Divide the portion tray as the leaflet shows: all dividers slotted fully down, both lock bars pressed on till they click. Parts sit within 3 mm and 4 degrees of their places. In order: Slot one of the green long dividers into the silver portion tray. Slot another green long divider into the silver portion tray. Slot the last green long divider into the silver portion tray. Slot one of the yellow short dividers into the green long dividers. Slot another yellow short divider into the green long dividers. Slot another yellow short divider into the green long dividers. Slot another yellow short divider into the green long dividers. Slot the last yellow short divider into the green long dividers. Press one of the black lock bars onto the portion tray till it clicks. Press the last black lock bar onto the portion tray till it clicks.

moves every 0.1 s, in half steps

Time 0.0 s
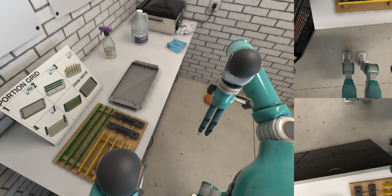C551 R560617322500600500450500414126t500425646i512574647m488574647e597591378 L490623262500600500550500587126t500575645i512426647m488426647e479599197

hold
L500476500e505480499
L500438500e517442498
L500414500e529416498
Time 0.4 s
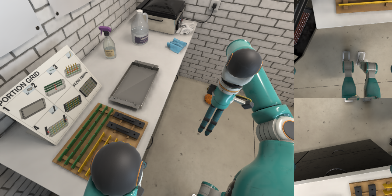C551 R560617322500600500450500414126t500425646i512574647m488574647e597591378 L490614262500600500550500586126t500575645i512426647m488426647e481593197

L500408500e537410496
L500410500e541414497
L500410500e547416500
L500434500e539438500
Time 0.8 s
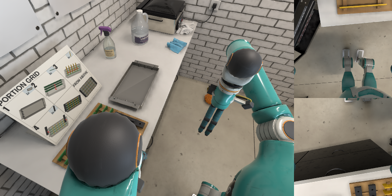C551 R560617322500600500450500414126t500425646i512574647m488574647e597591378 L490595262500600500550500587126t500575645i512426647m488426647e490574197

L500470500e519472499
hold
hold
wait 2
B501499501
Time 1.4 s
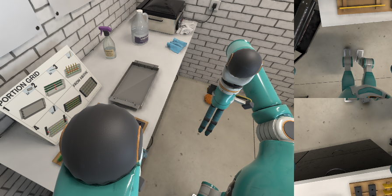C551 R560617322500600500450500414126t500425646i512574647m488574647e597591378 L490593262500600500550500587126t500575645i512426647m488426647e492570197

B504496507
B510490518
B517483529
B523477540
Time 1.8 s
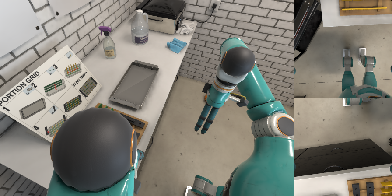C551 R555617324500600500454500411126t500425646i512574647m488574647e588591383 L488593261500600500546500589126t500575645i512426647m488426647e493570196

B528473548
B532471554
B534469557
B534469558
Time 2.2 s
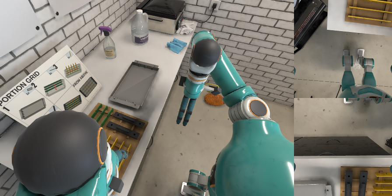C551 R536617333500600500469500405126t500425646i512574647m488574647e560591396 L480593260500600500531500595126t500575645i512426647m488426647e496570196

B533469557
B529472551
B525476544
B520481535
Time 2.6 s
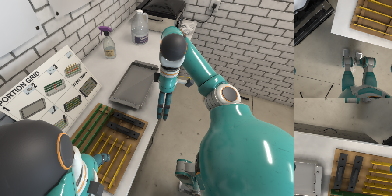C551 R517617338500600500484500401126t500425646i512574647m488574647e531591403 L473593257500600500516500599126t500575645i512426647m488426647e499570196

B514486525
B508493514
hold
hold
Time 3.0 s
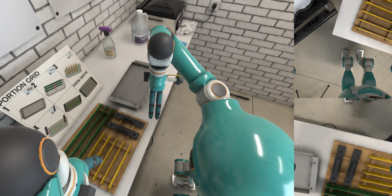C551 R511617338500600500489500401126t500425646i512574647m488574647e521591405 L471593256500600500511500599126t500575645i512426647m488426647e500570196

hold
hold
hold
hold
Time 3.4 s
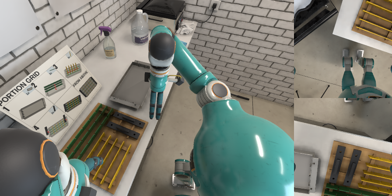C551 R511617338500600500489500401126t500425646i512574647m488574647e522591405 L471593256500600500511500599126t500575645i512426647m488426647e500570196

hold
hold
hold
R491502499t500508500i500492500m500492500 L509500484500496500500
R480506498500502500500t500512500i500488500m500488500e501496498 L521500468500490500500
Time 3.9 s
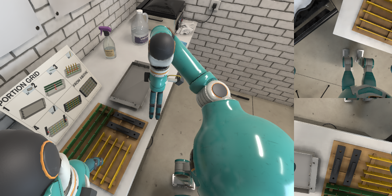C551 R510617338500600500489500401126t500427646i512572647m488572647e521591405 L472593254500600500510500600126t500575645i512426647m488426647e500570195

R470508496500508500500t500511500i500489500m500489500e504490498 L536498454500488500500e533500452
R459510495499518502500t500509499i500490499m500490499e504488498 L548498442500486500500e545496443
R452514495499526502500t500507500i500489500m500489500e500490496 L554500439500486500500e550500439
R443518494497534501500t500506500i500489500m500489500e491496492 L557502443500486500500e550504443
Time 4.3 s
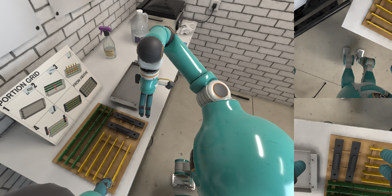C551 R502620337500600500477500403099t500441646i512556647m488556647e522589404 L482593243499600500499500600126t500575645i512426647m488426647e509571183

R441518493497540501500t500506500i500488500m500488500 L546500457501486498500e541504457
R440518495499544502500t500507500i500489500m500489500 L533500471499488497500e531502472
R439518494499546502500t500507500i500489500m500489500 L516500484e517500487
R440518492498548503500t500508500i500488500m500488500 L505500496
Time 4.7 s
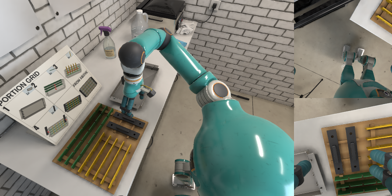C551 R489624336500600498447498415077t500448646i512543647m488543647e518590401 L489593236500600500491500600126t500575645i512426647m488426647e516571176

R441520493498552503500t500509500i500488500m500488500
R442520496498554503500t500509500i500488500m500488500
R442520496498552503500t500509500i500488500m500488500
R440520495498554503500t500511500i500487500m500487500
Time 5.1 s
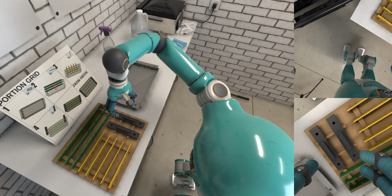C551 R475628334497600497418496443053t500459646i512529647m488529647e513592397 L489593236500600500491500600126t500575645i512426647m488426647e516571176

R441520493498554503500t500512500i500489500m500489500e483498481
R441520493500554504500t500512500i500494500m500494500
R442520496500552504500t500513500i500497500m500497500
R440522495500552504500t500503499i500497499m500497499
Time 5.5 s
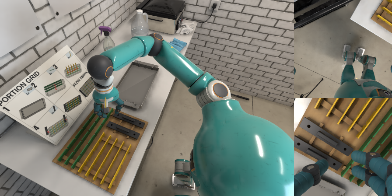C551 R462632333494600499402494481029t500473646i512519647m488519647e509592392 L489593236500600500491500600126t500575645i512426647m488426647e516571176

R443526494501550503500t500511496i500490497m500490497
R446528494501546503500t500503499i500498499m500498499
R449530496500544504500t500513497i500493498m500493498
R455532497500540504500t500499502i500505502m500505502
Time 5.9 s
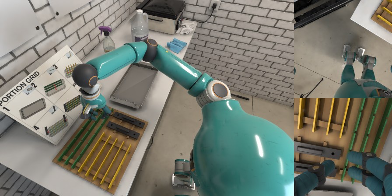C551 R450638332492600501402492517015t500482644i512514645m488514645e503595386 L489593236500600500491500600126t500575645i512426647m488426647e516571176

R467534497501536503500t500502500i500499500m500499500
R476532497501530503500t500497502i500505501m500505501e489508487
R485528498499518502500e493502491
R494520499499508502500e498502499
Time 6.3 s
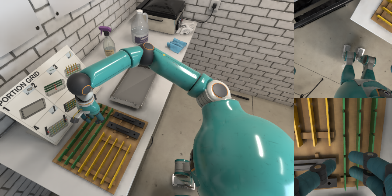C551 R444645331492600503408491538018t500482645i512516646m488516646e501597383 L489593236500600500491500600126t500575645i512426647m488426647e516571176

R498510499e499508502
Re498502499
hold
hold
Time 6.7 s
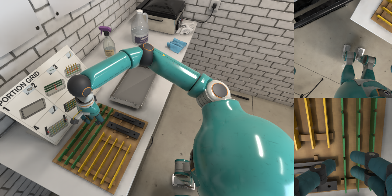C551 R444647331491600503408491539019t500481645i512518646m488518646e501597383 L489593236500600500491500600126t500575645i512426647m488426647e516571176

R500516504
R497534510
R495552513
R494564515
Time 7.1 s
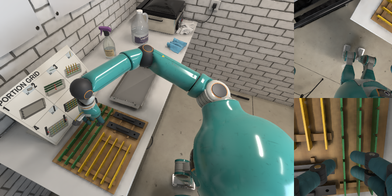C551 R443653333491600503408491539019t500481645i512518646m488518646e500601384 L489593236500600500491500600126t500575645i512426647m488426647e516571176

R493570512
R496566507500502500500
R499558502
R500546500
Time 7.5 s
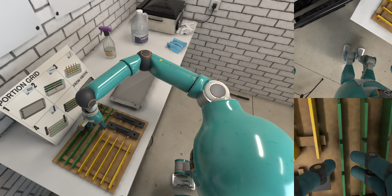C551 R442668335491600503409491540019t500481645i512518646m488518646e500608386 L489593236500600500491500600126t500575645i512426647m488426647e516571176

R500536500
R500524500e498504499
R500514500
hold
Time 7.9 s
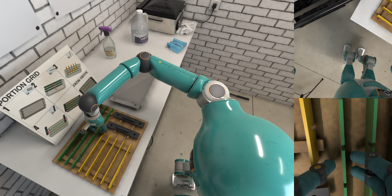C551 R442674335492600503409491540019t500481645i512518646m488518646e499610386 L489593236500600500491500600126t500575645i512426647m488426647e516571177

hold
hold
hold
Rt500504500i500497500m500497500
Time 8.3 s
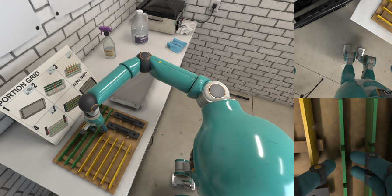C551 R442673335491600503409491540019t500481645i512518646m488518646e500610386 L489593236500600500491500600126t500575645i512426647m488426647e516571177

Rt500505500i500496500m500496500
Rt500505500i500496500m500496500
Rt500505500i500496500m500496500
Rt500505500i500496500m500496500
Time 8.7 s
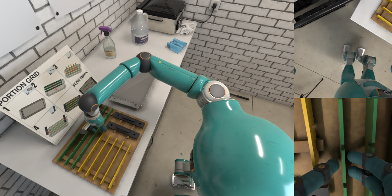C551 R442673335491600503409491540010t500487645i512514646m488514646e500610386 L489593236500600500491500600126t500575645i512426647m488426647e516571177

Rt500505500i500496500m500496500
Rt500505500i500496500m500496500
Rt500505500i500496500m500496500
R500498500t500500499i500500501m500498500
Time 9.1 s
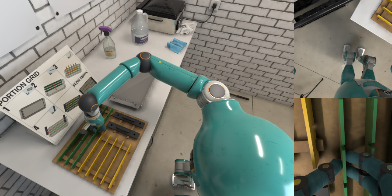C551 R442673335491600503409491540002t500492646i512510647m488510647e500610386 L489593236500600500491500600126t500575645i512426647m488426647e516571177

R500488500t500511494i500492496m500492496
R500476500t500521488i500484492m500484492
R500462500t500528482i500477488m500478488
R500454500i500479489
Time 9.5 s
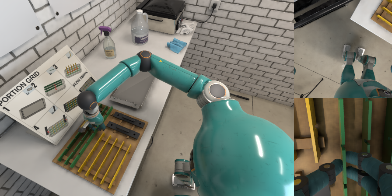C551 R442668335491600503409491540000t500494644i512509646m488509646e500608386 L489593236500600500491500600126t500575645i512426647m488426647e516571177

R499458502i500478488
R499468502
R500484500
hold
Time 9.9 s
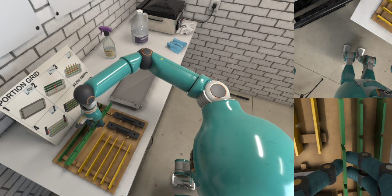C551 R442661335491600503409491540000t500494644i512509646m488509646e500605386 L489593236500600500491500600126t500575645i512426647m488426647e516571177

hold
hold
R505488512
R511476529
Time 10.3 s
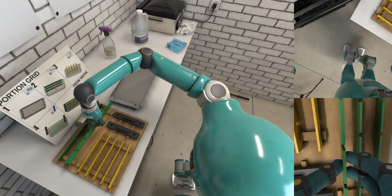C551 R443660337491600503409491540000t500494644i512509646m488509646e501605386 L489593236500600500491500600126t500575645i512426647m488426647e516571177

R520472553
R530476576500498500500e545484557 L500500500
R538478594e560484568
R541480608497498501500e571488572
